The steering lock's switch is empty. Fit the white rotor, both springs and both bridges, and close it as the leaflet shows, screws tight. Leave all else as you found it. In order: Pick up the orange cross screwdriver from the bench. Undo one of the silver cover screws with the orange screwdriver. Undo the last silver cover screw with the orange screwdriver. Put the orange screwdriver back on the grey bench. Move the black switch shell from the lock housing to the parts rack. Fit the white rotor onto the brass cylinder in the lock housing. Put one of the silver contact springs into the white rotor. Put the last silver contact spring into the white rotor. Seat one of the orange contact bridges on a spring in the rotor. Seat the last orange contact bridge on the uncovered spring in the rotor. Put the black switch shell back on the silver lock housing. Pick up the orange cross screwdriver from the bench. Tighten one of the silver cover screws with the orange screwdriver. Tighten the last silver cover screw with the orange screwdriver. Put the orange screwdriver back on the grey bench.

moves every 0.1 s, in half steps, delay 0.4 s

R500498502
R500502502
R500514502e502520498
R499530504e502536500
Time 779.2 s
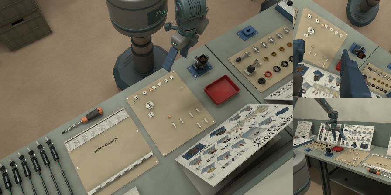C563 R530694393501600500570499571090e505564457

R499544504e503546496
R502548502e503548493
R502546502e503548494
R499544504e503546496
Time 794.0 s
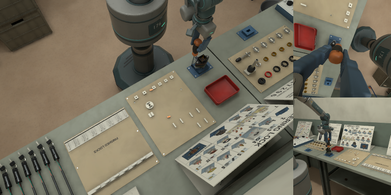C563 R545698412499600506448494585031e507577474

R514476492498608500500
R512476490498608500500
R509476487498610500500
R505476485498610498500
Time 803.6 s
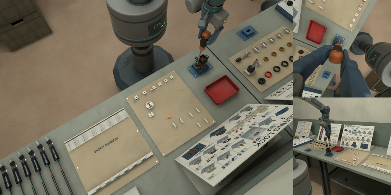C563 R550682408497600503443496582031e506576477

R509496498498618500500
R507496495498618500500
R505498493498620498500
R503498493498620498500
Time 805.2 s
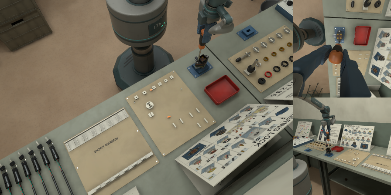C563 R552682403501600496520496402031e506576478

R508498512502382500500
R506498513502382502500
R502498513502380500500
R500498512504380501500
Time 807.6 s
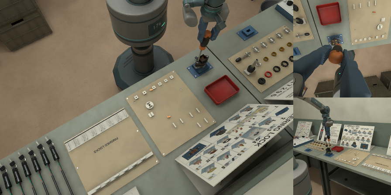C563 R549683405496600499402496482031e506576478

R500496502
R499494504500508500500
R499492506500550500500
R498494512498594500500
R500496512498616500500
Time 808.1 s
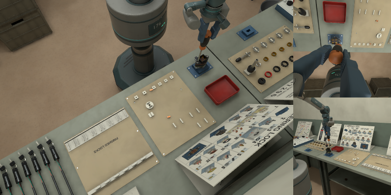C563 R549683405496600498404496471031e506576478

R502498513498618498500
R504498511500618498500
R504498511500618500500
R508496510500618500500
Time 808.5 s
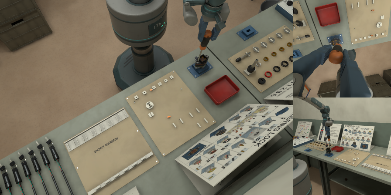C563 R549682406496600500400496507031e506576478

R509496508498618498500
R509498504498620498500
R510498502498620500500
R511498498498618500500
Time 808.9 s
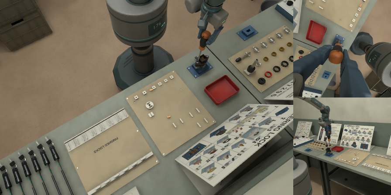C563 R550682408497600503443496582031e506576478

R509498498498618498500
R507496497498620498500
R505496495498620500500
R503496493498618500500
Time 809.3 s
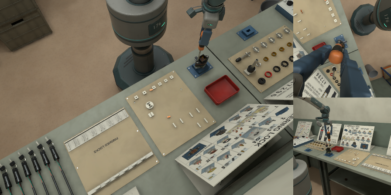C563 R552682408501600504528496596031e506576478

R502498490498618498500
R500498492498618498500
R497498493498618500500
R495496493498620500500
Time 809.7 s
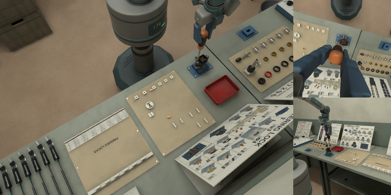C563 R554682407503600502593496538031e506576478

R493496495498620500500
R491496496498618500500
R490498498498610500500
R494500499498570500500
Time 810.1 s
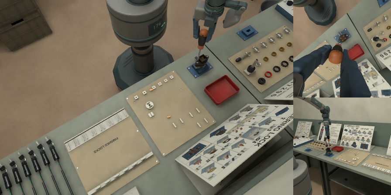C563 R554682405504600498588496452031e505576478

R498502502500518500500
R503502505502454500500
R507502507502406500500
R508498510502384500500
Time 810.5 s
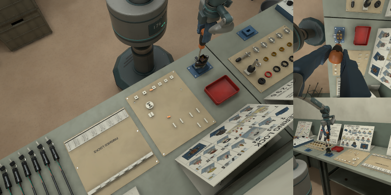C563 R552682403501600496520496402031e505576478

R508498512502380500500
R504498511502382500500
R502498513502382500500
R499498514502380502500
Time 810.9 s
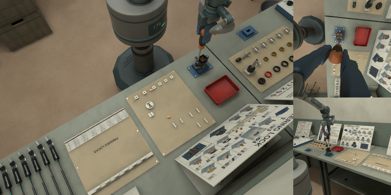C563 R553683404502600496543496410031e506576478

R497498514502380502500
R496498511502382502500
R494498511502382502500
R490498508502380502500
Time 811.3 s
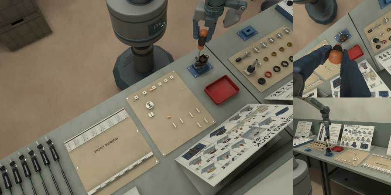C563 R554683406504600499597496477031e505576478

R488498508502380502500
R489498506502382502500
R489498504502382502500
R488498500502380502500
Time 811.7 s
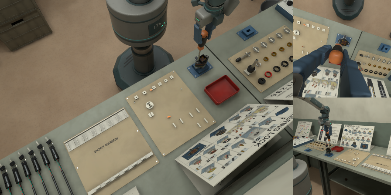C563 R554683408503600502579496562031e505576478

R488498498502380502500
R491498496500382502500
R493498495500382502500
R493498493500382502500
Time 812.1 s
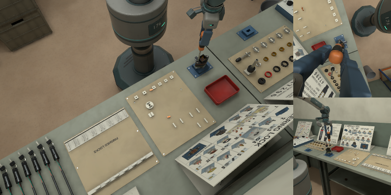C563 R551683409500600504501496600031e506576478

R496498491502382500500
R498498491500380500500
R499498494500388500500
R500498498500430500500
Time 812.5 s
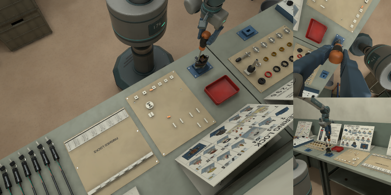C563 R549683407497600502423496563031e506576477

hold
hold
R500498502500500500500
hold
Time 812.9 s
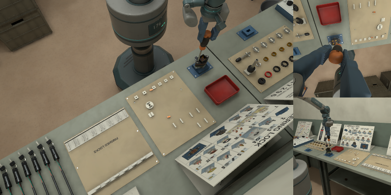C563 R549683405496600499402496481031e506576478

R500496502
R499494504500508500500
R498492508498550500500
R498494512498596500500
R500496512500616498500
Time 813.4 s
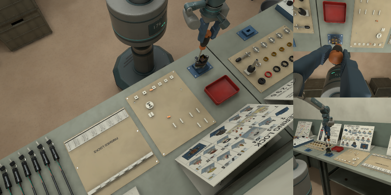C563 R549683405496600498404496471031e506576478

R502498511500618498500
R502498511500618500500
R506498511500618500500
R508496510498618500500
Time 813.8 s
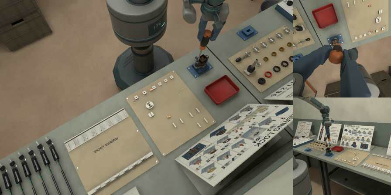C563 R549682406496600500402496518031e505576478

R509496508498618500500
R509498506498618498500
R510498502498620498500
R511496498498620500500
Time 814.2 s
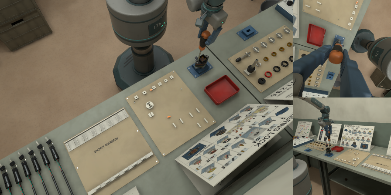C563 R550682408498600504452496588031e506576478

R509496498498618500500
R507498495498618498500
R505498495498620498500
R503498493498620498500
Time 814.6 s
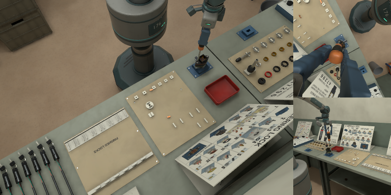C563 R552682408501600504539496592031e505576478

R502498492498618500500
R500496492498618500500
R498496491498618500500
R495496493498618500500
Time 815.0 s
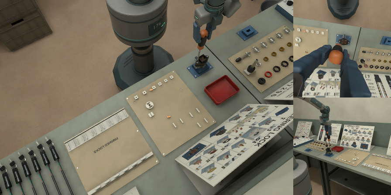C563 R554682407504600501596496527031e505576478

R493498495498620500500
R491498496498620500500
R490498498498610500500
R492500500498568500500
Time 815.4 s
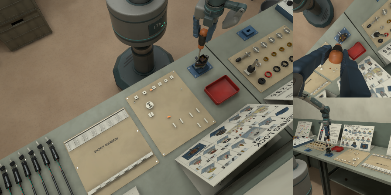C563 R554682405504600498582496443031e505576478

R498502502500516500500
R503500505502454500500
R509500506502406502500
R508498510502386500500
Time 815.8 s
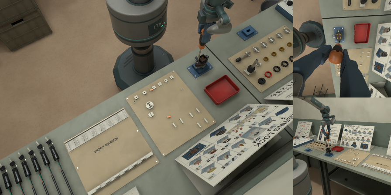C563 R552682403501600496513496401031e505576478

R506498511502382500500
R504498513502382500500
R502498513502382502500
R500498512504380503500
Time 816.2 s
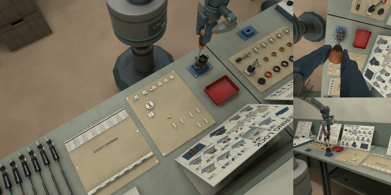C563 R553683404502600496553496415031e506576478

R498498512504380503500
R493498513502382502500
R491498513502382502500
R490498510502380502500
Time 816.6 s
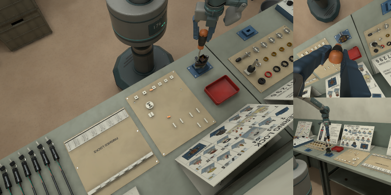C563 R554683406504600499599496488031e505576478

R491498506502380502500
R489498504502382502500
R487498504502382502500
R487498502500380502500
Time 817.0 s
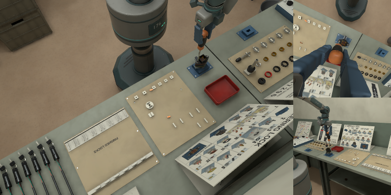C563 R553683408503600502571496570031e505576478

R488498498500380502500
R491498496502382502500
R491498492502382502500
R493498493500382502500
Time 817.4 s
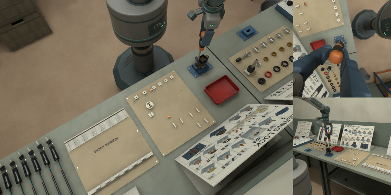C563 R551683409500600504490496599031e505576478

R495498493500382500500
R500498492500380500500
R502498492500388500500
R501498496500430500500
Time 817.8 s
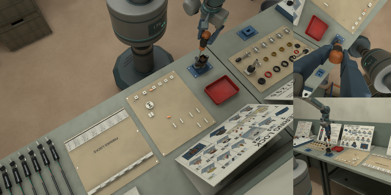C563 R549682407496600502416496554031e506576477

hold
hold
hold
R500496502500500500500
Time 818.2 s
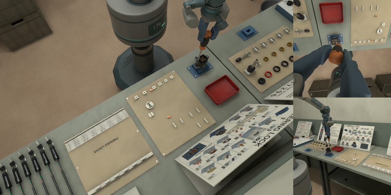C563 R549682405496600499403496475031e506576477

R499492504500508500500
R498492508498550500500
R498494512498594500500
R500498512500614500500
R502498513500618500500
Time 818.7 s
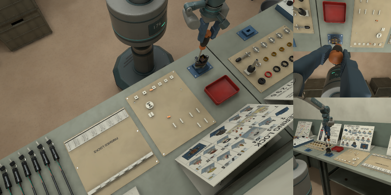C563 R549682405496600499404496471031e506576478

R504498511500618500500
R506496511498618498500
R508496510498620498500
R509498508498620500500
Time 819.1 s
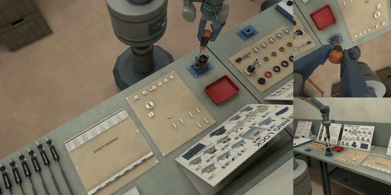C563 R549682407496600501404496529031e506576478

R509498504500618500500
R510498502498618500500
R510498500498618500500
R509498498498618498500
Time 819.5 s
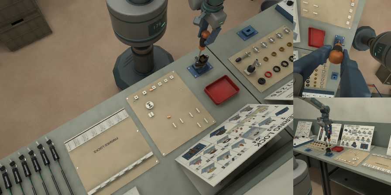C563 R550682408498600504463496593031e505576478

R507496495498620498500
R505496495498620500500
R503496493498618500500
R502498492498618500500
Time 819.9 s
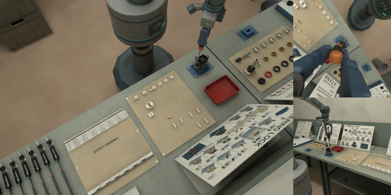C563 R553682408501600504548496587031e506576478

R500498492498620498500
R498498491498620500500
R493496493498618500500
R493496495498618500500
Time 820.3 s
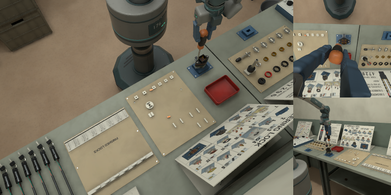C563 R554682407504600501598496517031e505576478

R491496496498618500500
R490498498498610500500
R494500499498570500500
R498502502500518502500
